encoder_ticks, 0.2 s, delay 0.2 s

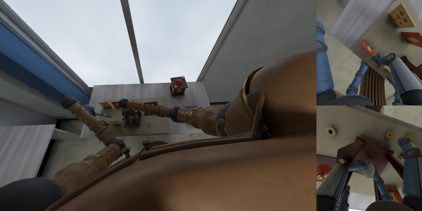R joints 8 24 -67 75 22 -85 13, 528 97 841, 0 1 -100, 74 68 0, 30, tips 0 -24 178, 115 0 177, -1 25 179, -116 0 177. L joints -33 16 61 99 -14 -106 131, 576 397 970, 0 0 -100, 95 -31 0, 24, tips 0 22 179, 145 0 158, 0 -21 179, -145 0 158. Torso joints 623. Camera 95 -20 1846, 41 -15 -90, -35 -94 0
2144,2318,1281,2905,2299,1083,2192,30,0,-24,178,115,0,177,-1,25,179,-116,0,177,1672,2227,2740,3177,1885,838,3539,24,0,22,179,145,0,158,0,-21,179,-145,0,158,623

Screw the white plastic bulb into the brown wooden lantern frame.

2145,2317,1282,2906,2297,1082,2194,37,0,-29,179,115,0,177,-1,29,179,-115,0,177,1672,2227,2740,3178,1886,838,3539,23,0,22,179,146,0,158,0,-21,179,-146,0,158,623
